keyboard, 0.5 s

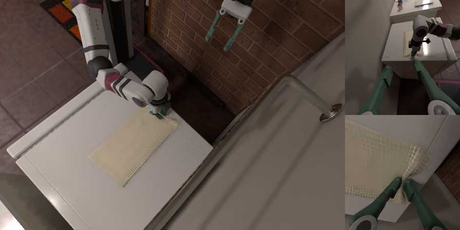R 59 802 289, 16 98 -12, 64 -1 77, 7. L 216 531 443, -38 61 -69, -88 0 48, 50. Camera 1669, 12 93 33, 99 -13 0

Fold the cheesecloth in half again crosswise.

R> a9 r14 s11 k1 x1
